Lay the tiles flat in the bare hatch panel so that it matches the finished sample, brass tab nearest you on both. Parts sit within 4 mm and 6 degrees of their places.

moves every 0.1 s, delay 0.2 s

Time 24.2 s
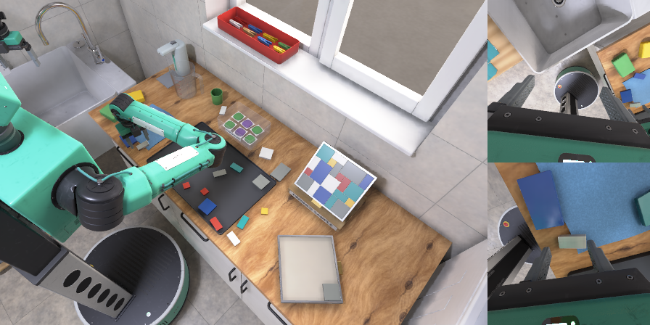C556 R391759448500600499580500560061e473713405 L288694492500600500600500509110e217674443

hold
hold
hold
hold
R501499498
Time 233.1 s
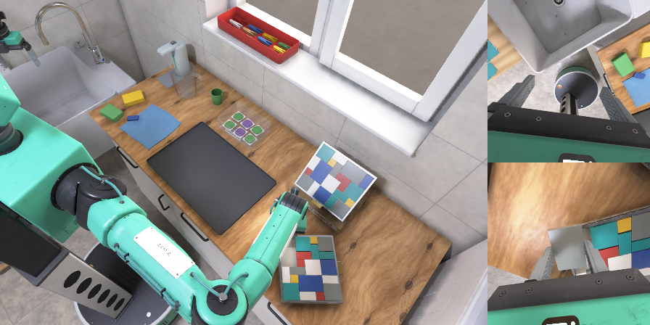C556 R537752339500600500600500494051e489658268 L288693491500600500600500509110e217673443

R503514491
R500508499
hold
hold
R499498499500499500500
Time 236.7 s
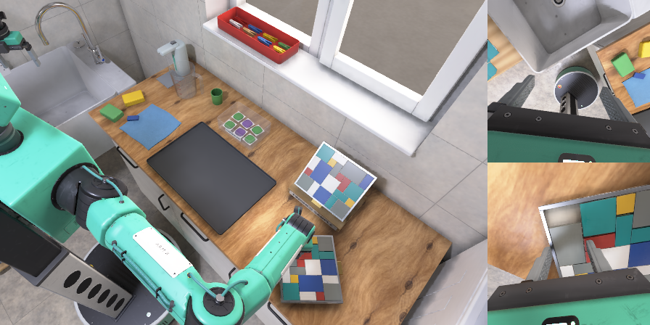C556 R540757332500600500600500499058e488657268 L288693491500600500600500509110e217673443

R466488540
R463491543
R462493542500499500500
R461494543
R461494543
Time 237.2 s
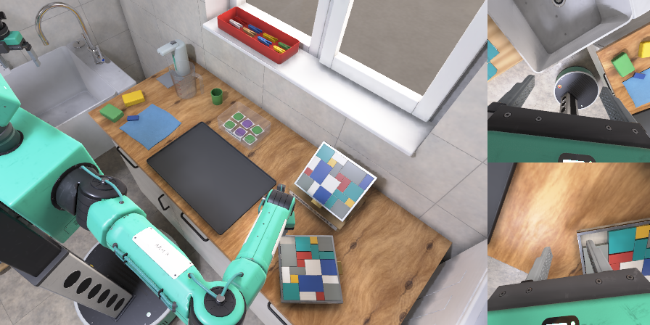C556 R524751351500600500600500500058e492661272 L288693491500600500600500509110e217673443

R461494543
R461495542500499500500
R460496542
R459497541
R459497540500499501500
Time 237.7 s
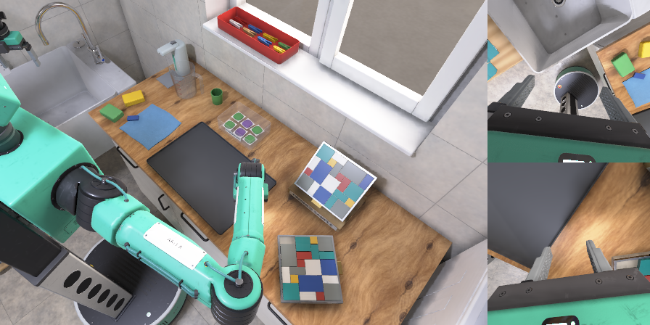C556 R504748374501600499600499501058e502672285 L288693491500600500600500509110e217673443

R459497540
R459498540500499500500
R459498540e513527555
R459498539500499500500
R458499539500499500504
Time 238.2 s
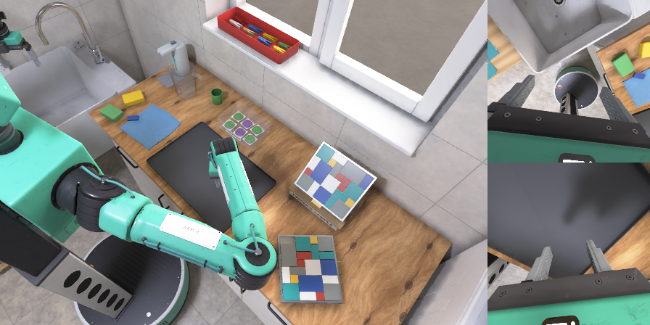C556 R483747395500600499600500502058e510687310 L288693491500600500600500509110e217673443

R458499539
R459498539
R458498538500499500497e494518563
R457499538e490515563
R457499538e486514562
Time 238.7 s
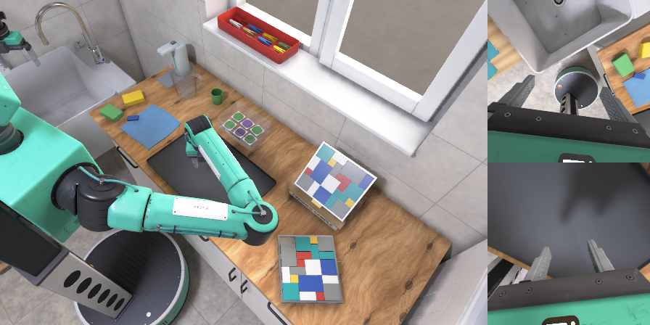C556 R461747416501600499600499503062e510699342 L288694492500600500600500509110e217673443

R457500537501499500500e482514560
R457501536e479512558
R457500536500499501500
R456500536500499501504
R456499536
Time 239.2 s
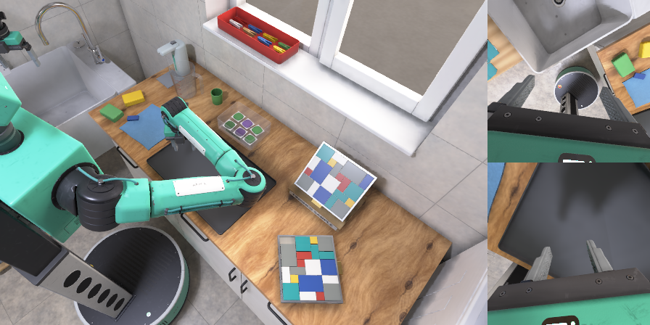C556 R439747436501600499600499505059e501706373 L288694492500600500600500509110e217674443

R456500535501499500497e471491551
R457501535e470487549
R457501535
R456502534500499500500
R456502534
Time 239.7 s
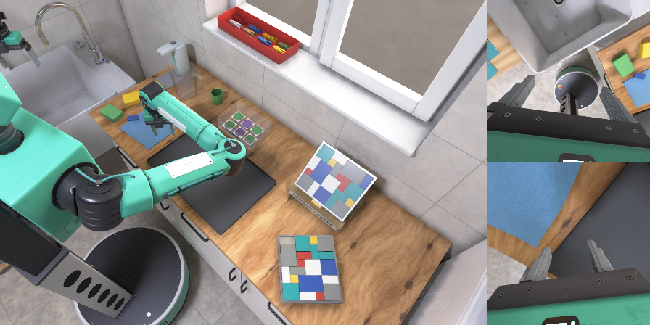C556 R416748455501600499600499506060e484704399 L288694492500600500600500509110e217674443

R456503534
R456504534
R455506533
R455508533501499501500
R456512532
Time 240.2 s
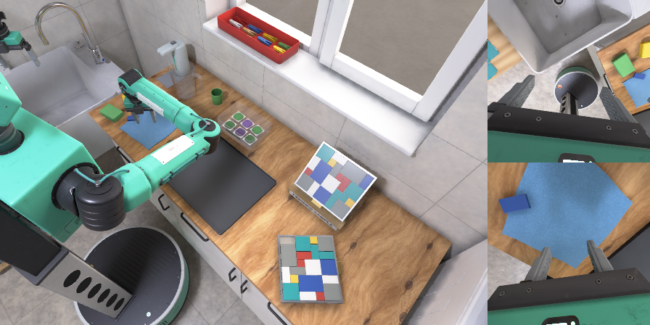C556 R393750474501600498600499507060e461703417 L288694492500600500600500509110e217674443

R463517527
R471522520501500500500
R484520511
R494515503
R501509499
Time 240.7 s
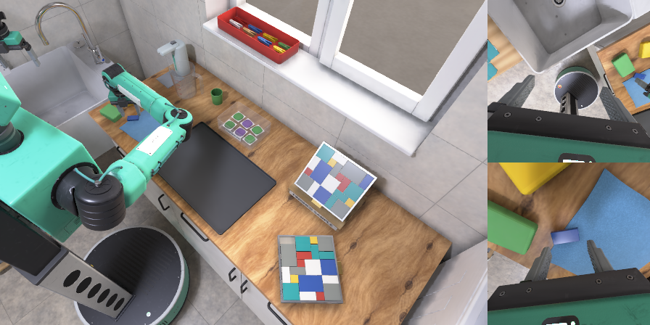C556 R373758488501600498600499508060e441704425 L288694492500600500600500509110e217674443

hold
hold
hold
hold
hold
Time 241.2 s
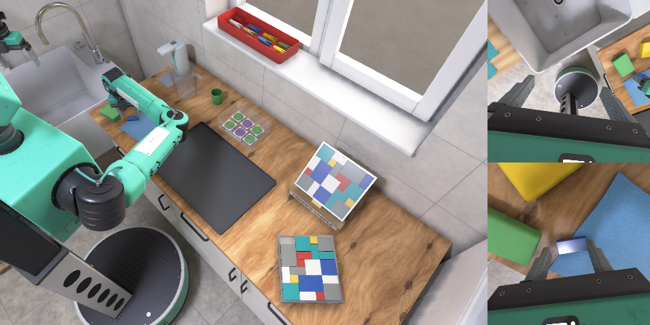C556 R373762488501600498600500508060e440706425 L288694492500600500600500509110e217674443

hold
R502498498
hold
hold
hold
R500500499
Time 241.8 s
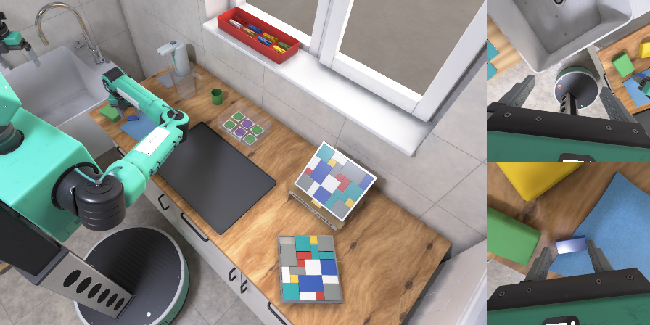C556 R373761488500600498600500508060e441706425 L288694492500600500600500509110e217674443

R501501499501500500500
R502502499
R503503498501501500500
R503504498501501501500
R502504499
R501503499501500500500
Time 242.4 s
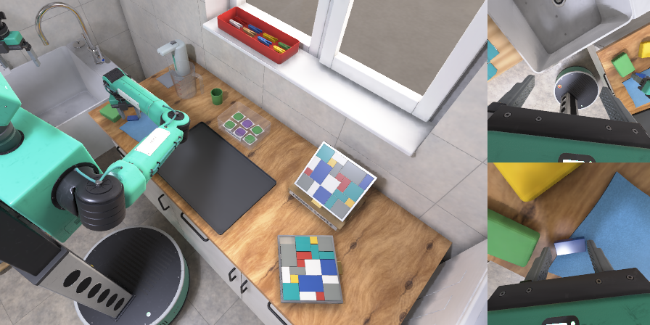C556 R374763488501600500600500507060e442707424 L288694492500600500600500509110e217674443

R500502499
hold
hold
R501499498500500500485
hold
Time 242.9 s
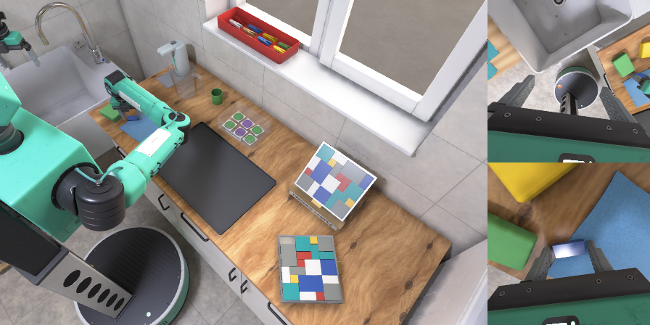C556 R374764488500600500600500507060e442707424 L288694492500600500600500509110e217674443

hold
R500499499
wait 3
R501493498
R504487497
R513480492
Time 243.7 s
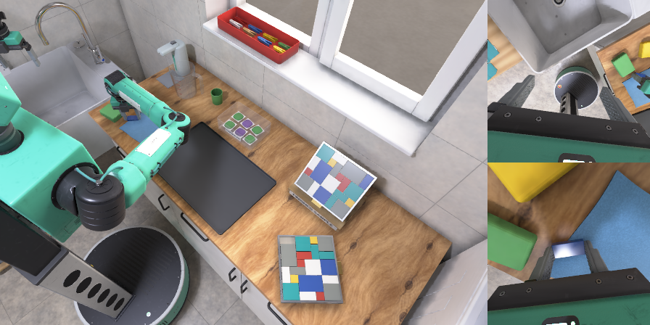C556 R374764488500600500600500507051e442707424 L288694492500600500600500509110e217674443

R525477484
R537479476e539498484
R544484470
R547488467500501500500
R548490466
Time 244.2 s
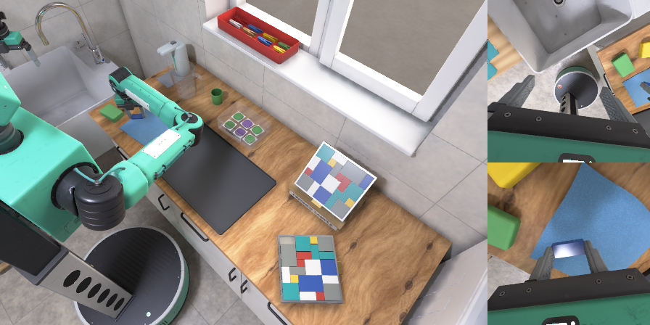C556 R388754480500600501600500507051e459705418 L288694492500600500600500509110e217673443

R548492465
R547493465
R547494464499501500500
R547495464
R547496463
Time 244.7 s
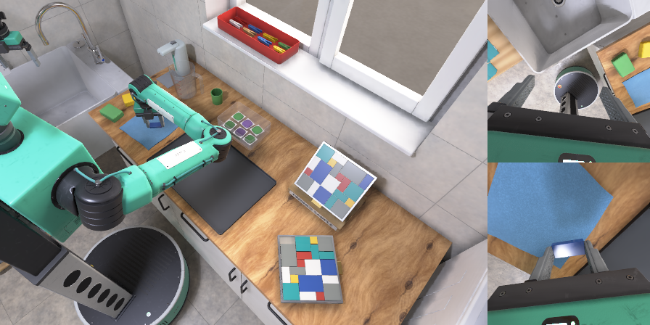C556 R412750463500600501600500506051e482704401 L288694492500600500600500509110e217674443

R546496462
R546496462499501500500
R546496462
R546497462
R546498462
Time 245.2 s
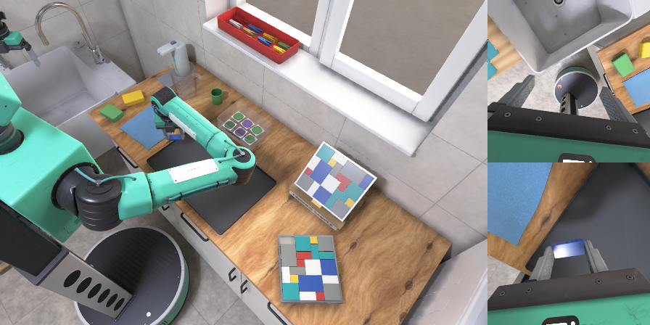C556 R436748444500600501600500505051e500701376 L288694492500600500600500509110e217674443

R545498462500501500500
R545498461
R544499461
R544499461499501500500
R543498461
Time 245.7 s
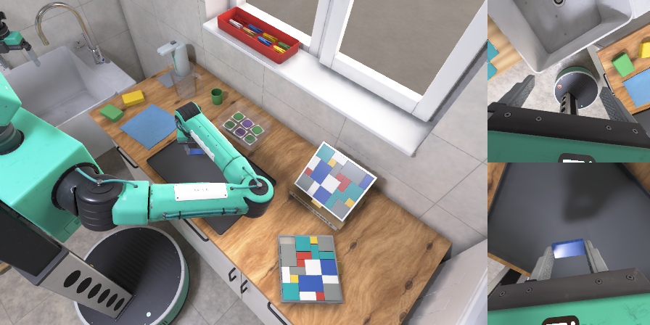C556 R460748424500600501600500504051e511696346 L288694492500600500600500509110e217674443

R543498461
R543499461
R543499460500501499500
R542500460
R542500459
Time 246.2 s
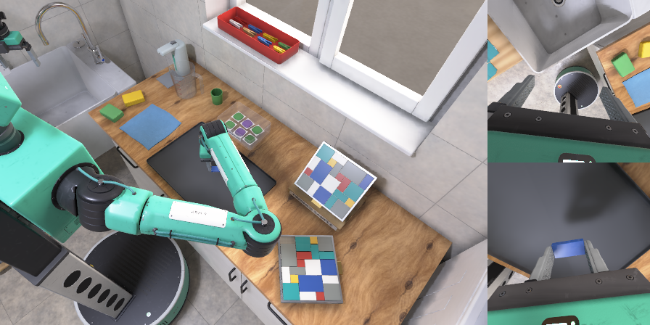C556 R482747405500600500600500502051e512687316 L288694492500600500600500509110e217674443

R542501459499501500500
R542501458
R542502459
R541502458
R540501458500501500500
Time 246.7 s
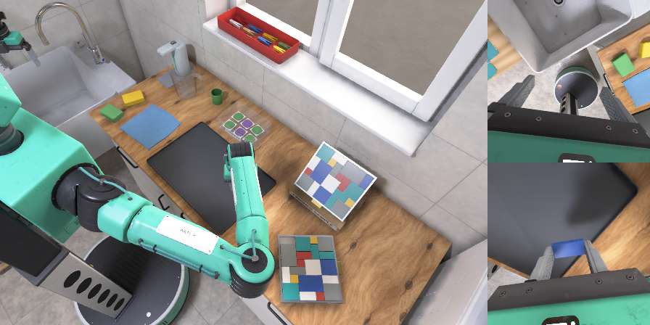C556 R504748383500600500600500501051e505677292 L288693491500600500600500509110e217673443

R540501457
R540502457500501499500
R539503457e485488478
R538505457e487491481
R537507458
